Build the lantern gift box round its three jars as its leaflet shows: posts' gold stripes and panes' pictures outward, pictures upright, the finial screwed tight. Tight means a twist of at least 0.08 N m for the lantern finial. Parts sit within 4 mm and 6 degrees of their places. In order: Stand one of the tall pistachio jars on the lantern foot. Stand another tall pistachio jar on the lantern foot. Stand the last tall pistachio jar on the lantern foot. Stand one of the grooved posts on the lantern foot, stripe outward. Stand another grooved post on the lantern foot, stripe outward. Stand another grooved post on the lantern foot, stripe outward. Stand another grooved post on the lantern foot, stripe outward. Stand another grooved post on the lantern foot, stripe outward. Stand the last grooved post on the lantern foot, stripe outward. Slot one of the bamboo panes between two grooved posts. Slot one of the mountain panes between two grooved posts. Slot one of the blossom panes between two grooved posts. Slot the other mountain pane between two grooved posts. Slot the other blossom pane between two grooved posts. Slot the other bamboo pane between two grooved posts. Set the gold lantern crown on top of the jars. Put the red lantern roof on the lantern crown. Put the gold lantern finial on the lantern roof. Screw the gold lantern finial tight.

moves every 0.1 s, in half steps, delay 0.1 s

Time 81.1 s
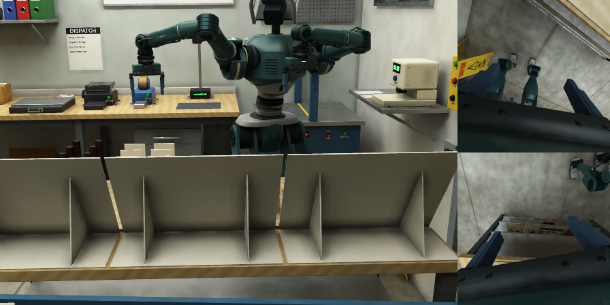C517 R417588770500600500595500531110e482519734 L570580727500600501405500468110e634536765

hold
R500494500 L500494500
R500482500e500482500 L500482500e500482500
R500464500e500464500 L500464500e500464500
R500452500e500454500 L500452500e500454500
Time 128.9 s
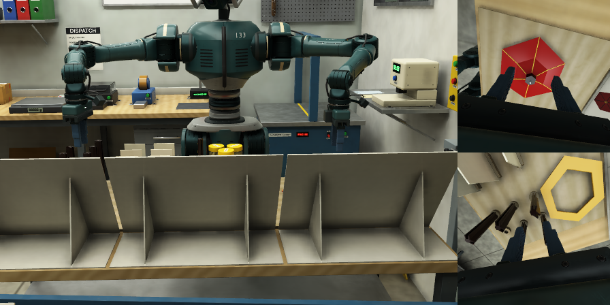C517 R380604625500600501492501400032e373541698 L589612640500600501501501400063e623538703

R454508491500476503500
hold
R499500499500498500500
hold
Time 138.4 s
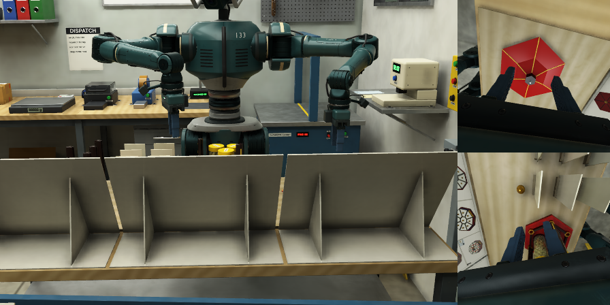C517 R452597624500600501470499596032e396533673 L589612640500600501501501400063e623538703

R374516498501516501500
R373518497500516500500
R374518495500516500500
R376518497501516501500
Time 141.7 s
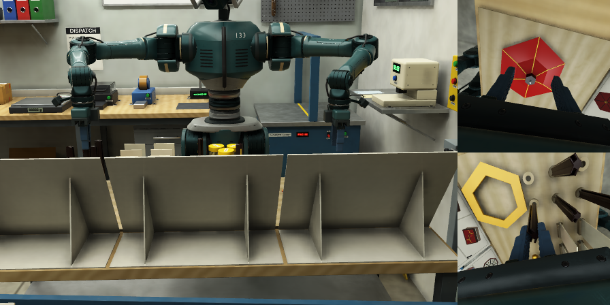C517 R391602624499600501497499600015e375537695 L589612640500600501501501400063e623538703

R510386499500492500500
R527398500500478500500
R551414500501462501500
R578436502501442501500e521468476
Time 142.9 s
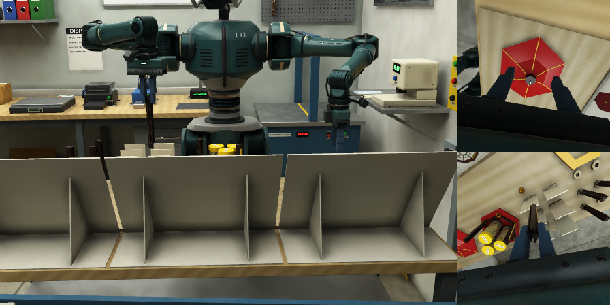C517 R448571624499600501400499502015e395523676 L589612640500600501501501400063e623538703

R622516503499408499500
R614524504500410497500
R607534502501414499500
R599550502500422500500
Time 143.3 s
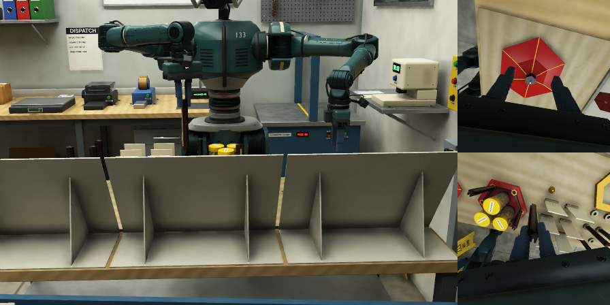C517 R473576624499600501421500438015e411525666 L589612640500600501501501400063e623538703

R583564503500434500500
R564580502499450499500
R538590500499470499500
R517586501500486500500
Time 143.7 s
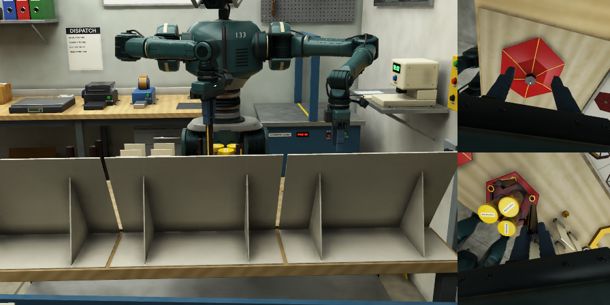C517 R487590625499600501448500414015e421531662 L589612640500600501501501400063e623538703

R504574502
R500548500
R500522500499500499500
hold
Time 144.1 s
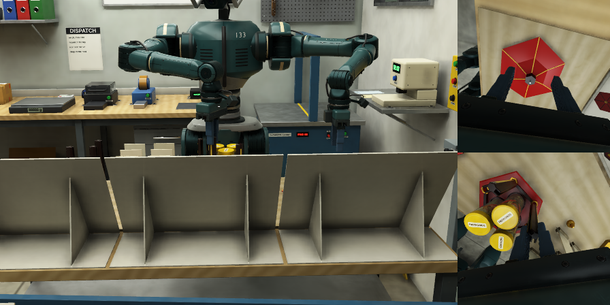C517 R488604625499600501452500412015e424539661 L589612640500600501501501400063e623538703

hold
R500504500
R500510500501502499500
R500516500
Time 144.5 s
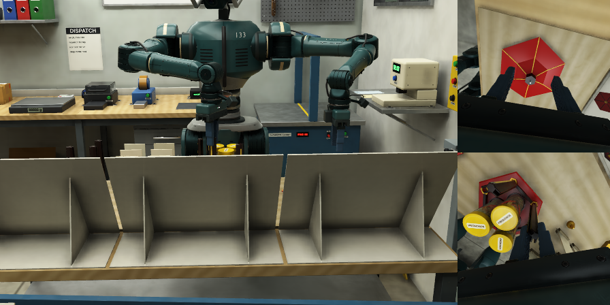C517 R488605625500600501452500413015e423540661 L589612640500600501501501400063e623538703

R500518500
R500512500
R500504500
hold
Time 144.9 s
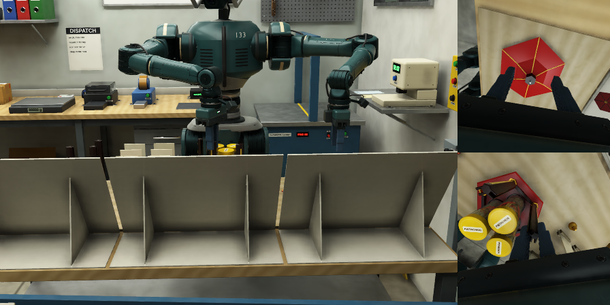C517 R488607625500600501451501413015e424541661 L589612640500600501501501400063e623538703

hold
R500504500
R500510500
R500514500
R500514500
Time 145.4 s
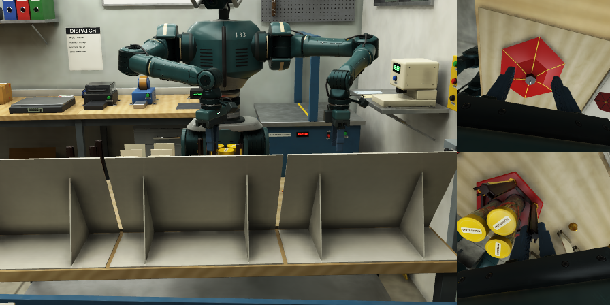C517 R488609625500600501451501413015e424542661 L589612640500600501501501400063e623538703

hold
hold
hold
R500504500500500500517
hold
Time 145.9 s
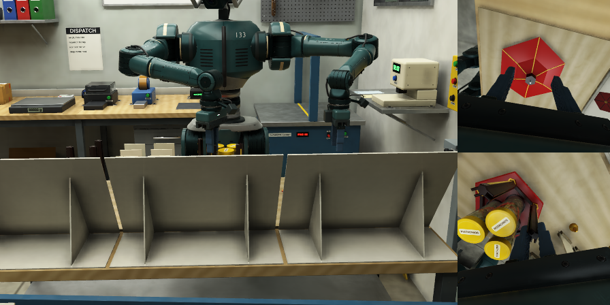C517 R488610625500600501451501413015e424543661 L589612640500600501501501400063e623538703

hold
hold
R499482501
R500452500
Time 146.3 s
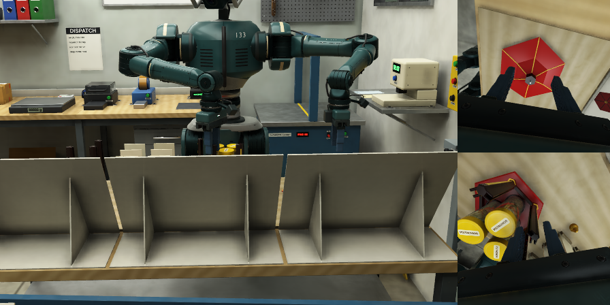C517 R488610625500600501451501413032e424542661 L589612640500600501501501400063e623538703

R494434500
R483434502500498500500
R456450505500494500500e463464509
R425464509500490500500e431474522
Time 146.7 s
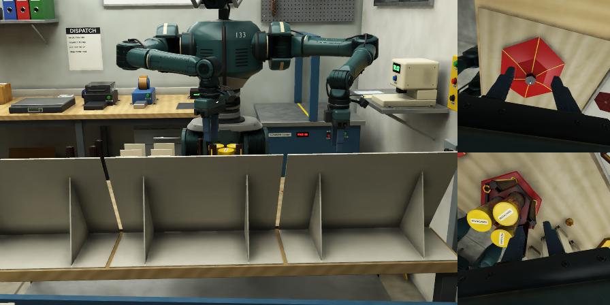C517 R485597625500600501452501412032e419535662 L589612640500600501501501400063e623538703

R399480513500486500500
R380494517500484500500
R375504516501482501500
R373512518501482501500
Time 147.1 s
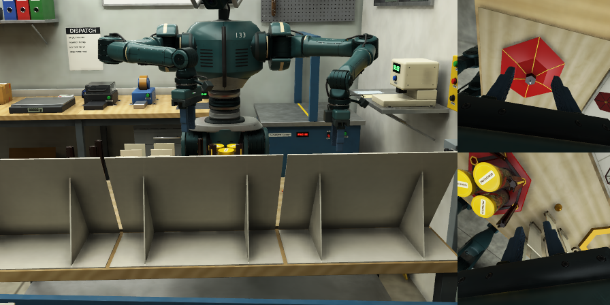C517 R463593628500600500462500408032e398534672 L589612640500600501501501400063e623538703

R376516518501482501500
R375518516501484501500
R375518516500484500500
R375518516500482500500e437502576
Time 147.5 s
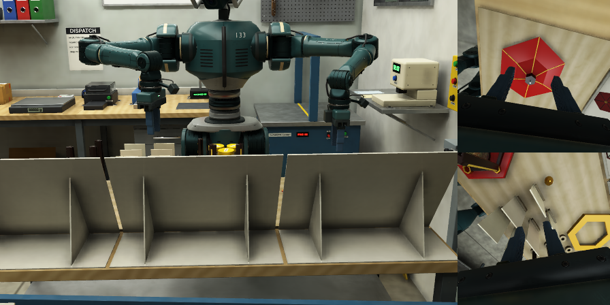C517 R435597633500600501474501403032e381536687 L589612640500600501501501400063e623538703

R376518518501482501500e447500572 Le499496499
R375516516501482501500
R373516518500482500500
R373518518500484500500
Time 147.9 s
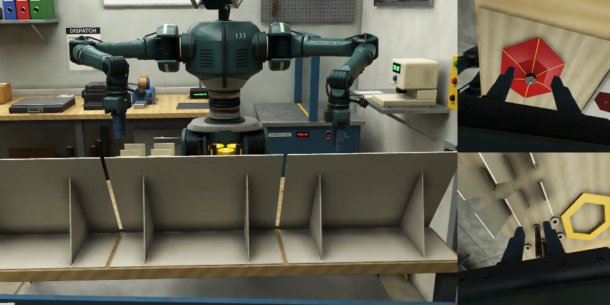C517 R409600637500600501488501401032e370537703 L589612640500600501501501400063e623537703

R376518518501484501500
R377518517501482501500
R392514514499484501500
R416512511499488501500
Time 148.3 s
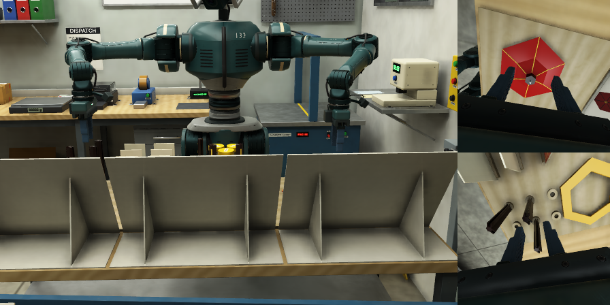C517 R382604641500600502500502400032e366539713 L589612640500600501501501400063e623537703

R446506509500492500500
R479502503
hold
hold
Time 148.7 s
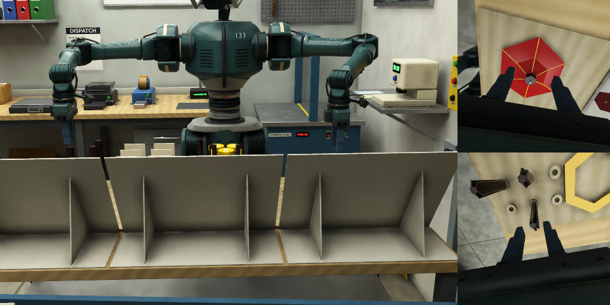C517 R372605642501600501505501400032e366539715 L589612640500600501501501400063e623537703

R500500500
R499504499
R500518497500502503500
R501534499500504503500
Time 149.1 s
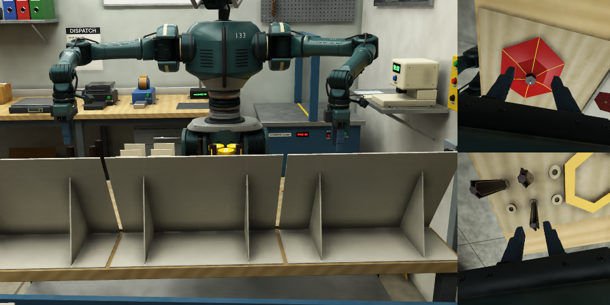C517 R372606642500600501505501400032e366539715 L589612640500600501501501400063e623537703

R501540499
R501538499
R500522500
hold
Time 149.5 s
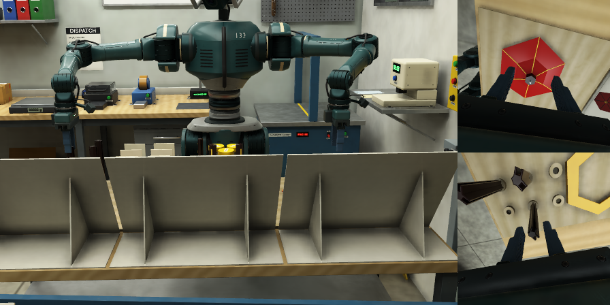C517 R373613642499600501503501400032e366541713 L589612640500600501501501400063e623537703

R500500500
hold
R500500500500500500468
hold
hold
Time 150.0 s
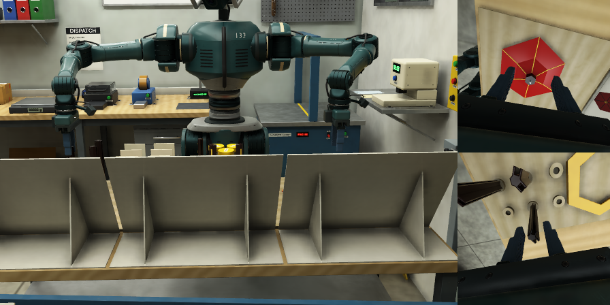C517 R372614642499600501503501400032e366541713 L589612640500600501501501400063e623537703

hold
hold
hold
R500494500
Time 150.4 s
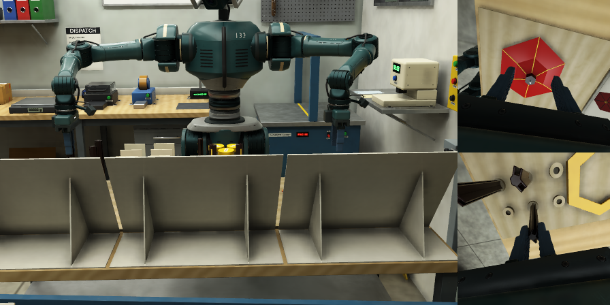C517 R372614642499600501503501400015e366541713 L589612640500600501501501400063e623537703

R500466500e497488503
R500432500e497482508
R501400499e497480511
R500382500e500480508
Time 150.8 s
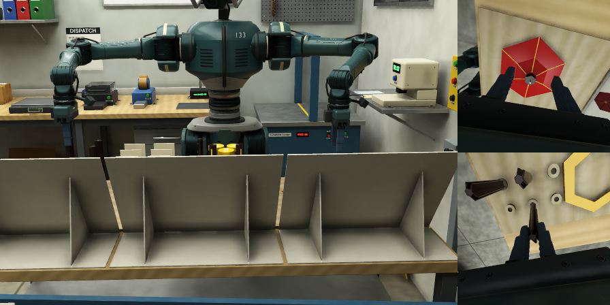C517 R372601642499600501503501400015e366538715 L589612640500600501501501400063e623537703

R500374500e501476501
R506378500
R521394502501498501500
R539414505501494501500
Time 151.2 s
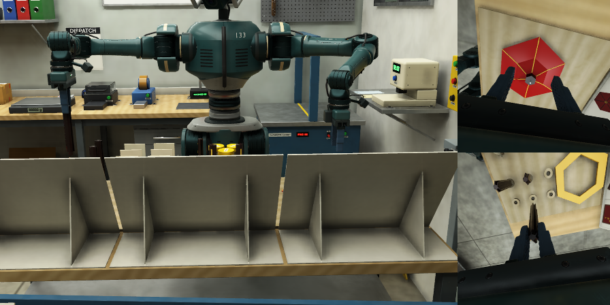C517 R373578642499600501503501400015e366534715 L589612640500600501501501400063e623537703

R569436510500490500500
R593458516500488500500
R611480518500486500500
R622498519501484499500
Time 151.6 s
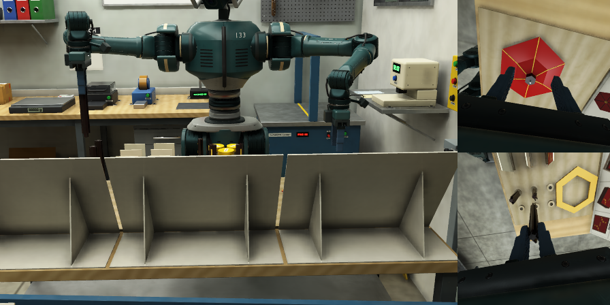C517 R393565645498600500512501401015e367531711 L589612640500600501501501400063e623537703

R625514522501484499500
R626522523501484499500e517486463
R628528522501484499500e525488450
R628528522500484497500e533492441
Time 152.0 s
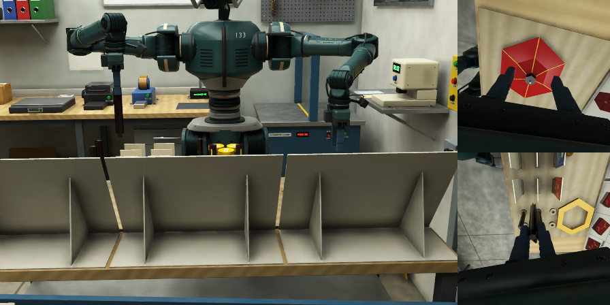C517 R419569649497600501524502403015e371529703 L589612640500600501501501400063e623537703

R628528522500484497500e539494435
R625528522500484497500e550488430
R625530522501484499500
R626528520500484500500
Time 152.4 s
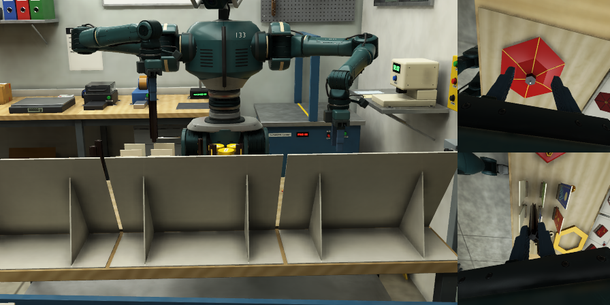C517 R446575654498600501535502406015e381527688 L589612640500600501501501400063e623537703

R624532520499484499500
R619538521500486497500
R611546521500486497500
R601556516500488497500
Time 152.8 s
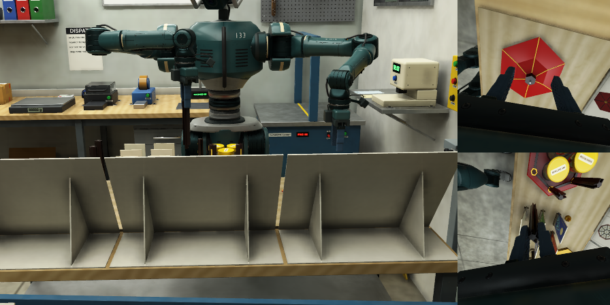C517 R469581657498600500544501410015e395527675 L589612640500600501501501400063e623537703

R586570514500490500500e579526456
R569580513500490500500e567532466
R544576506
R521566502
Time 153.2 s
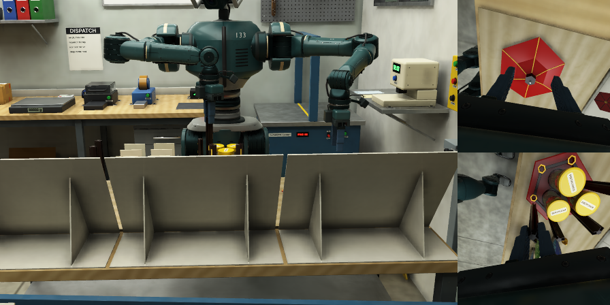C517 R487598660497600500551502414015e413535664 L589612640500600501501501400063e623537703

R506540500
hold
hold
hold
R500504500499498499500
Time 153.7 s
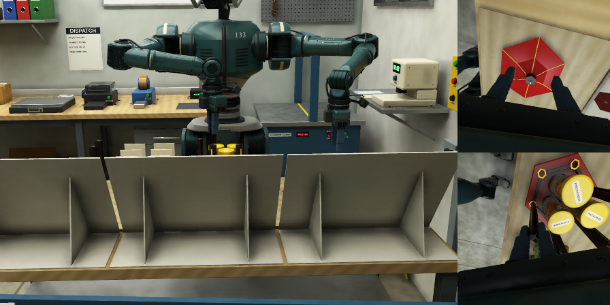C517 R487604661498600500551501414015e414538664 L589612640500600501501501400063e623537703

R501510501500498497500
R501516501
R500518500
R500512500
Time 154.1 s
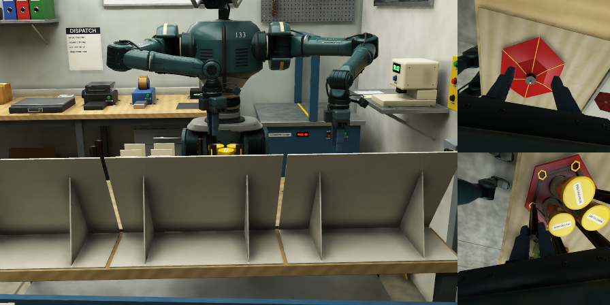C517 R487606661499600500552501415015e414540664 L589612640500600501501501400063e623537703

hold
hold
R500506500
R500510500
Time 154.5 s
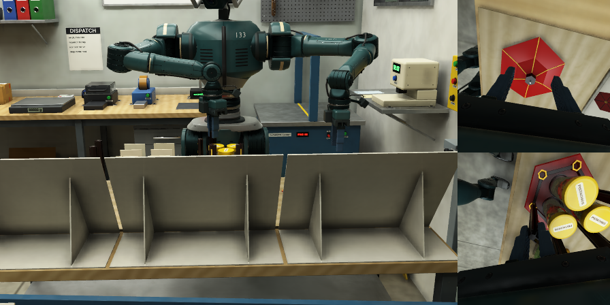C517 R487607661499600500552501415015e414540664 L589612640500600501501501400063e623537703

R500512500
R500512500
R500508500
hold
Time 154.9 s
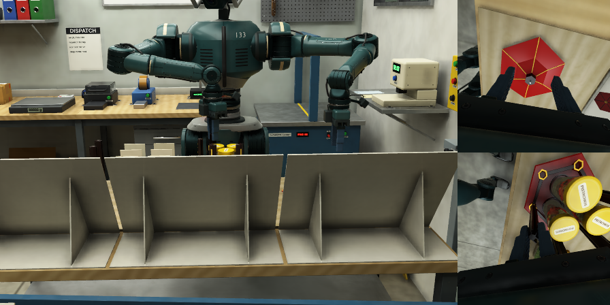C517 R488609661499600500552501415015e414541664 L589612640500600501501501400063e623537703

hold
R500504500500500500517
hold
hold
hold
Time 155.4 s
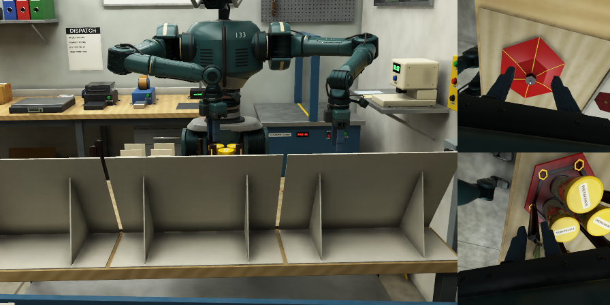C517 R488610661499600500552501415032e414541664 L589612640500600501501501400063e623537703

R500500500
hold
R500484500
R500454500
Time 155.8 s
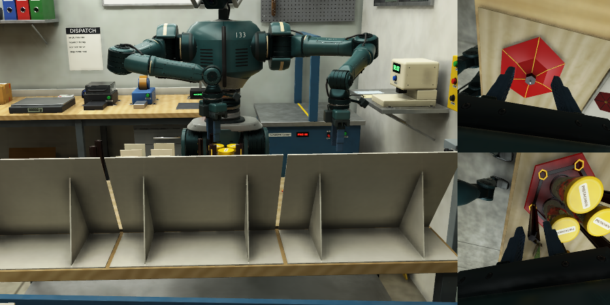C517 R488609661499600500552501415032e414541664 L589612640500600501501501400063e623537703

R496436498
R486440499500502500500
R465452500500506500500
R435464500500510500500
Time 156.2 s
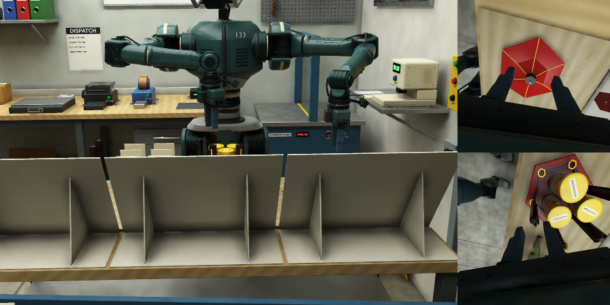C517 R484596661499600500550500414032e410534666 L589612640500600501501501400063e623537703

R407478498500514500500
R387494497500516500500e396492564
R380506498501518501500
R378512500501520501500
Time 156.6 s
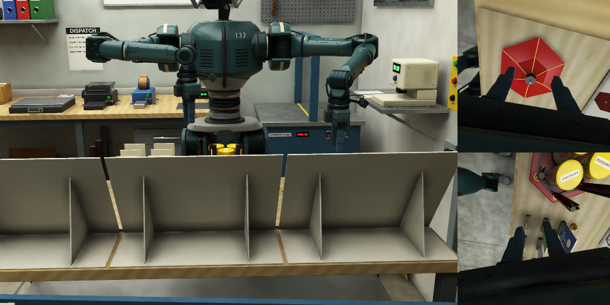C517 R461594661500600500540500408032e389533679 L589612640500600501501501400063e623537703

R378518500501520501500
R377520498500520500500
R378520500500518500500
R378520500501518501500
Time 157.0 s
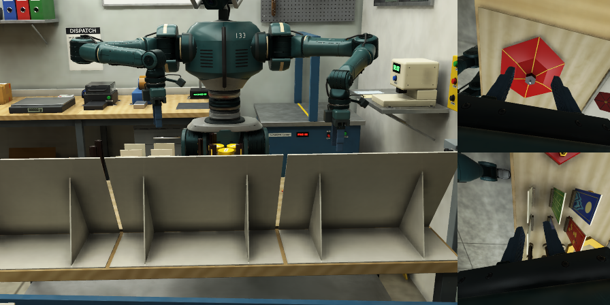C517 R435598661500600500526500403032e372537700 L589612640500600501501501400063e623537703

R380520498501520501500
R380520498500520503500
R380520498499518501500
R381520500500518500500
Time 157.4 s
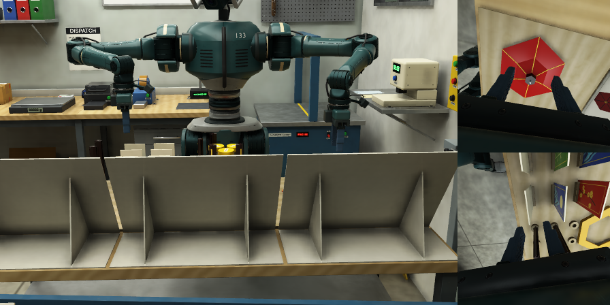C517 R409602661500600501512501401032e364539720 L589612640500600501501501400063e623537703

R397516499501516501500
R421512499501512501500
R450508499499508501500
R479504500
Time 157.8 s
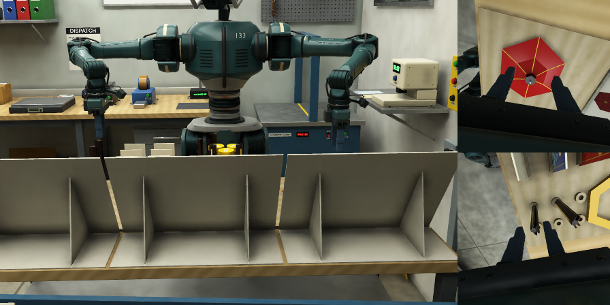C517 R392605661500600502503502400032e363539728 L589612640500600501501501400063e623537703

hold
hold
hold
hold
R501518499
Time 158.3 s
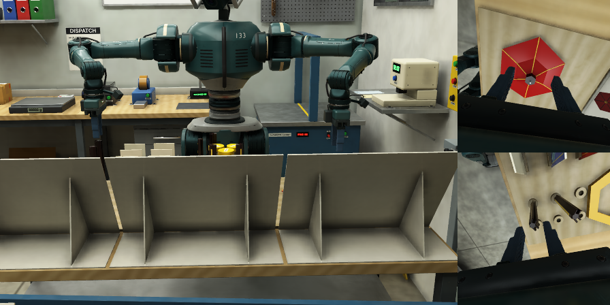C517 R391605661500600501502501400032e363539729 L589612640500600501501501400063e623537703

R501536499501500499500
R501542499
R500538500
R500524500
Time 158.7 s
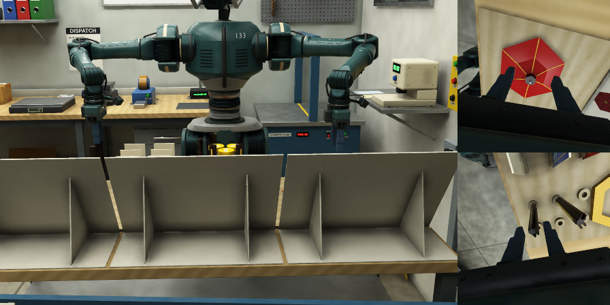C517 R391611661500600502502502400032e363540728 L589612640500600501501501400063e623537703

hold
hold
hold
R500500500500500500468
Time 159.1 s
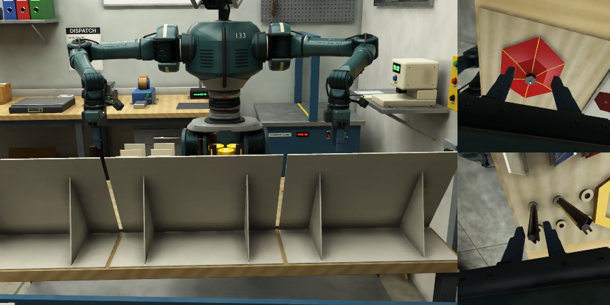C517 R391614661500600501502501400032e363540727 L589612640500600501501501400063e623537703

hold
hold
hold
hold
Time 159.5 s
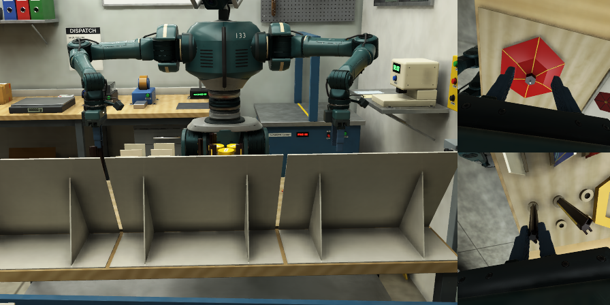C517 R391614661500600501502501400016e363540727 L589612640500600501501501400063e623537703

hold
R500482500
R500452500
R500420500
R500394500
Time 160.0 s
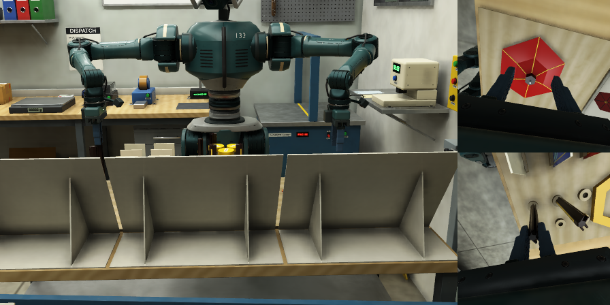C517 R391607661500600501502501400015e363539729 L589612640500600501501501400063e623537703

R507386499
R518388499501502501500
R543398499501506501500e506484471
R569412499501510499500
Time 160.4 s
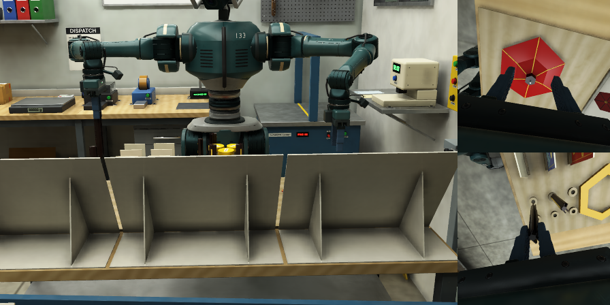C517 R394583661500600501501501400015e363537726 L589612640500600501501501400063e623537703

R591430499501512499500
R605446500500512500500e519472432
R615460501500514500500e525464426
R620470502500516500500e532464419
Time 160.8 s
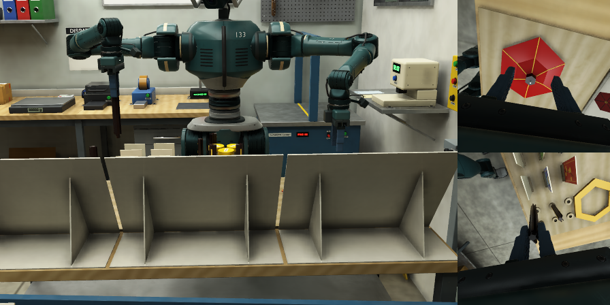C517 R411570660500600501493501400015e365533716 L589612640500600501501501400063e623537703

R622480500501516499500e541468414
R622484500500516497500e551466413
R620486502499516499500e561464415
R623484502499516499500
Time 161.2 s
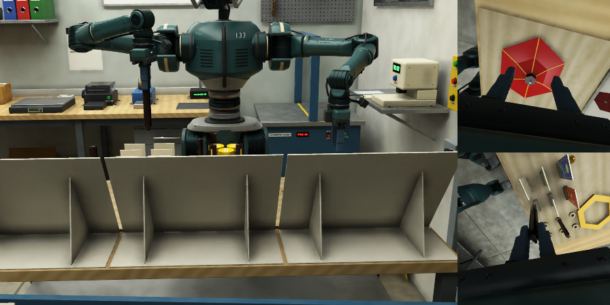C517 R437565660499600501482501402015e374525698 L589612640500600501501501400063e623537703

R623484502501516499500
R622484500500516497500
R622488500499514499500
R623490502499514499500e605464443
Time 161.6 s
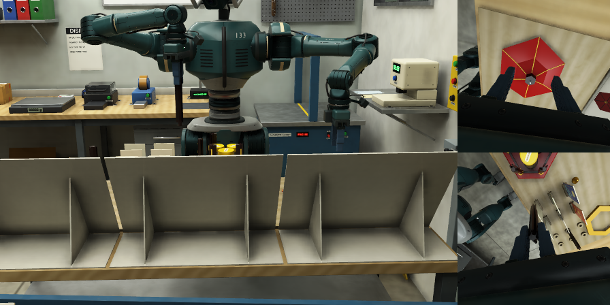C517 R467561660500600501469501405015e398516676 L589612640500600501501501400063e623537703

R620496502500516500500
R616504500500516500500
R609518501499514499500
R598536501499512499500
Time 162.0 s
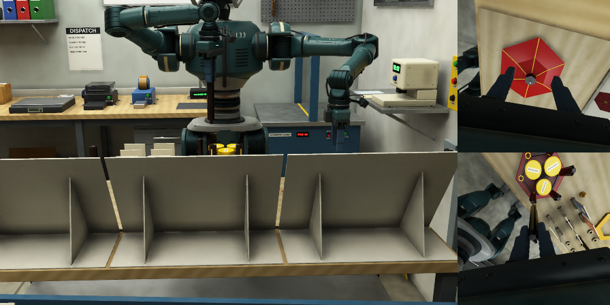C517 R492561660499600501458500409015e421511667 L589612640500600501501501400063e623537703

R578556500499510499500
R555574498499508499500
R531586499
R511594498
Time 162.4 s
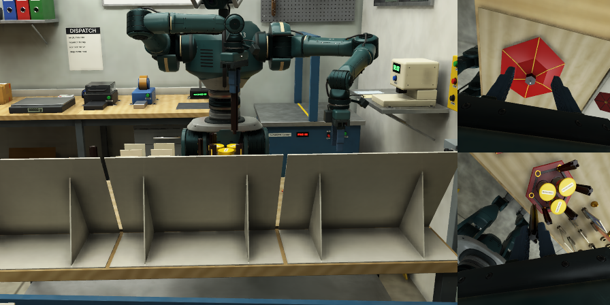C517 R507572661499600500453500412015e433515663 L589612640500600501501501400063e623537703

R501598499
R499598501e505546490
R499588501e505538493
R499574501
